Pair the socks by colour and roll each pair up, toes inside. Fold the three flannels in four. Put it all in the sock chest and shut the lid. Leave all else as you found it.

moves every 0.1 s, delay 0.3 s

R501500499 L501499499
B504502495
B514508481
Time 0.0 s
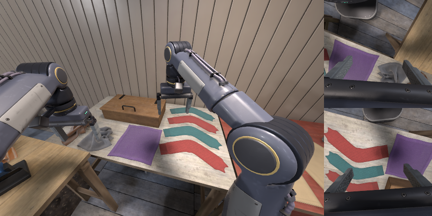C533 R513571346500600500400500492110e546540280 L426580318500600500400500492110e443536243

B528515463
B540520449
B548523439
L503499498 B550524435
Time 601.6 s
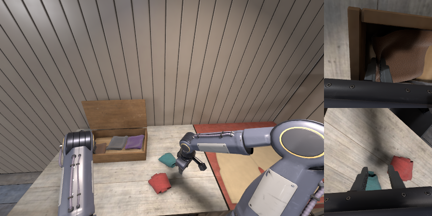C533 R530656328500600500429500430042e578549288 L372691370499600508493492599008e419589319

hold
L501499499500500500517
L500498502
L500496506
L500494505
L501492502499500499512
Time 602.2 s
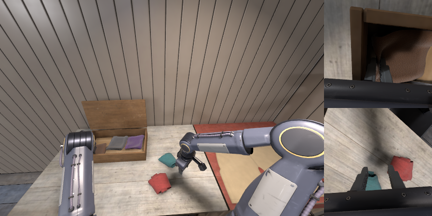C533 R530656328500600500429500430042e578549289 L372691369499600507493493599008e419589319

L500486500
L500481500
L501478501499500500500
L501478501499498500503
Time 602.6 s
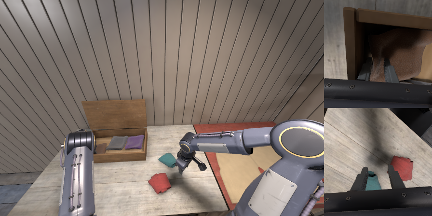C533 R530656328500600500429500430042e578549289 L372689371500600507493493600025e419590319

L501477502499493500500
L501476502500487499500
L503475503500483499500e508494500
L505475503500483499504e510494500
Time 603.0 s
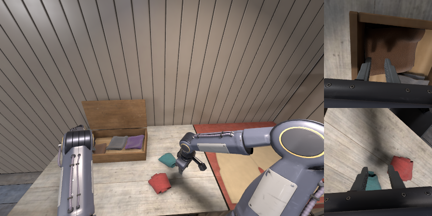C533 R530656328500600500429500430042e578549289 L372681372500600506492494600028e419586318

L507474504500483499500
L507473505500483499500
L508474505500484499500
L508478504500487499500
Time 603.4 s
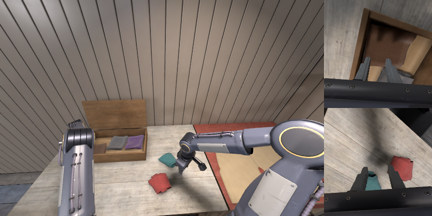C533 R530656328500600500429500430042e578549289 L373671373500600505470495595032e423582317

L506483503500490499500
L504488502500493500503
L502493500
L501497499500499500500
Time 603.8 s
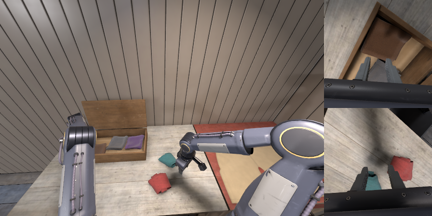C533 R530656328500600500429500430042e578549289 L376660376500600505449495586032e425579316

L500499499
L500499499500500500503
hold
hold
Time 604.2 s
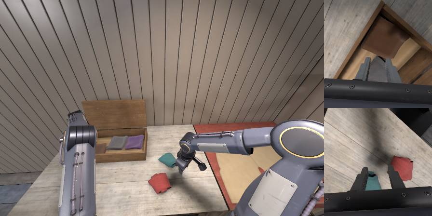C533 R530656328500600500429500430042e578549289 L376657376500600505444496582032e426578316

R504499499500501500503 L508498497500497500500
R508499498500502500500 L517496494500493500510
R514498498500503500500 L529492489500488499500
R518497497500504500500 L536491486500484499518e532479492
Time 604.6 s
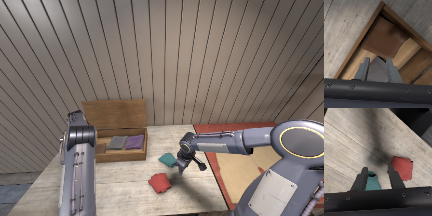C533 R530656328500600500429500430042e578549288 L377657376500600505443496582035e426578316

R519497497501504500500 L541492484499483499500
R519497497500504500503 L543493484499482499511
R518497498500504500500 L542494483499482499500
R518497498500504500500 L542495483499483499507
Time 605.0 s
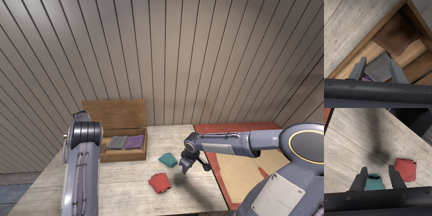C533 R536655327500600500425500433045e580547285 L389654372500600505429496570053e435570313

R518497497500505500500 L542496482499483500500e535486486
R518497496500505500503 L543498481499483500507e537489486
R518497496500504500500 L544499481499483499500e536490485
R517497496500503500500 L544500481499483499506e533492483
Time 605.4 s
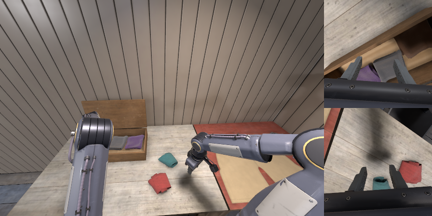C533 R544654327500600500422500438048e581546279 L407652365500600504413498549068e449562307

R517497496500504500500 L545502479499484499500e534493481
R517497496500504500500 L546504477499484499506e535495480
R516497496500504500500 L546504476499484499500e535497479
R517497496500504500503 L547506475499484499506
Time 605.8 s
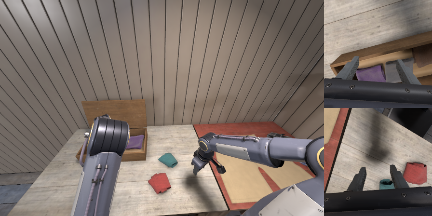C533 R551653326500600500418500443051e582544274 L426652357500600503403499526081e464557300

R517497496500504499500 L547507476499484500500
R515496496500504499505 L545507478499484500507
R514497496500504500500 L544508479498484499500e533506479
R513497496501504500500 L543508480499485499500e531508480
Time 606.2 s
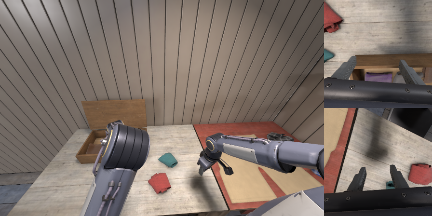C533 R559652324499600500415499448051e581543269 L445655348500600502400500503093e479555291

R511497497501503500500 L540509483499488499500e527508480
R510497496500502500500 L539510484500490499505e524509481
R510498496500502500500 L538512485500492499500e523510482
R509498497500503500503 L536513487500493500500
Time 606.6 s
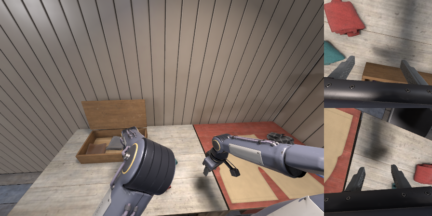C533 R564651323500600501412500453056e581543265 L464658340499600501402500480100e493558281

R508498497 L535515488500493500500
R508498497500502499500 L534516489500493499504
R506498497500502499500 L530516490500493499500
R504498497500502500500 L525514492500494500500e515514491
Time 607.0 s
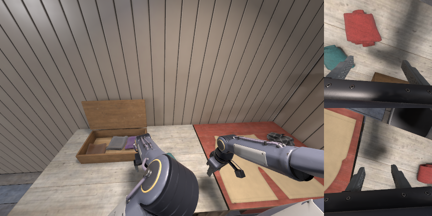C533 R569651322499600500410499456056e580542263 L480664334499600500405500468105e503562273

R503498498 L518511494500496500500e512512493
R502499498500501500500 L512507495500497499500e508508496
L506504497e503503499
hold
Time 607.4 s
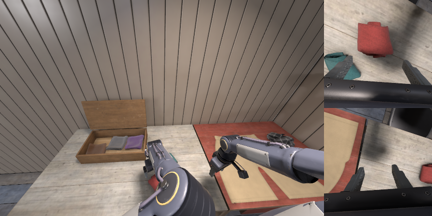C533 R572650321500600500409500458059e579542261 L493670331499600500409500459109e510567269

R499499499
hold
hold
hold
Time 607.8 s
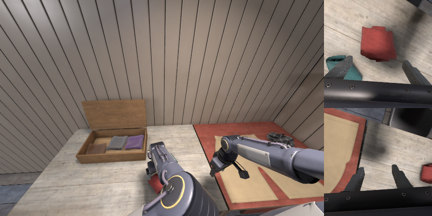C533 R572650321500600500409500459059e579542261 L495672330500600500410500457109e512569267

L498499499
L498499500
hold
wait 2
L500504496500499500500
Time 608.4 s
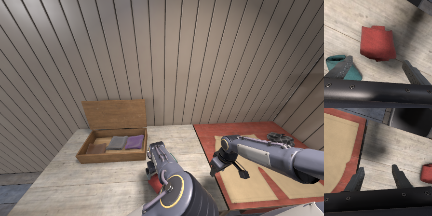C533 R572650321500600500409500459059e579542261 L495672330500600500409500457109e512569268

L502509493500498500500
L505514490500497500500
L507518488500496500500
L508521487500495500500
L508521486500495500500
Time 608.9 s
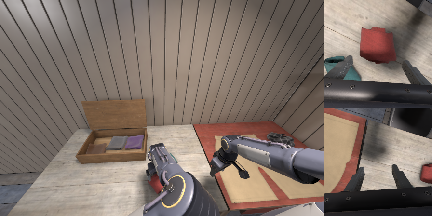C533 R572650321500600500409500459059e579542261 L496675328500600500410500456109e512570268

L507519487500496500500e510512495
L506516489500496500500
L505512492
L503508494500498500500
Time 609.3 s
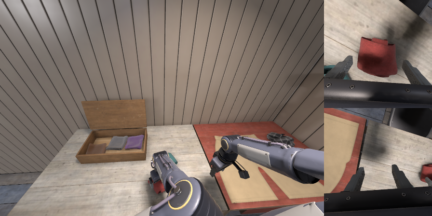C533 R572650321500600500409500459059e579542261 L499683323500600500414500450109e516573266

hold
hold
hold
L499503499
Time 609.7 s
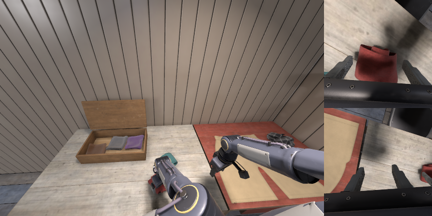C533 R572650321500600500409500459059e579542261 L501689320500600500416499446109e518577265

L500507500
L500511501501500500500
L500513501
L499514501
L498511503
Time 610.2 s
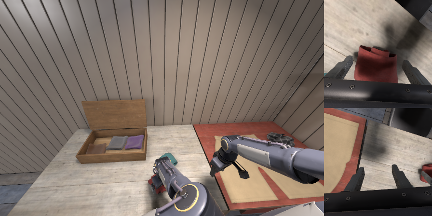C533 R572650321500600500409500459059e579542261 L501690320500600499416499446109e519578266

L496509504
L495507505500501499494
L494504508e499505510
L493500509500500500485
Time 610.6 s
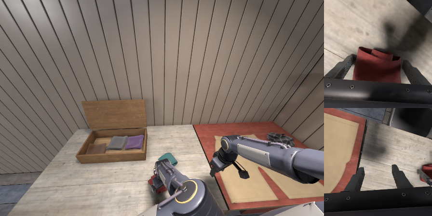C533 R572650321500600500409500459059e579542261 L501696322500600500416500446109e519581269

L494499507
L496499504501500500490
L498500501501500500490
L499499500500500500490
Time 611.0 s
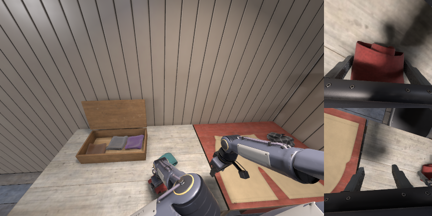C533 R572650321500600500409500459059e579542261 L499698325500600500415500447103e519583274

L499499500500501500490
L499499500500501500490
L499500499500501500490
L499500499500500500490
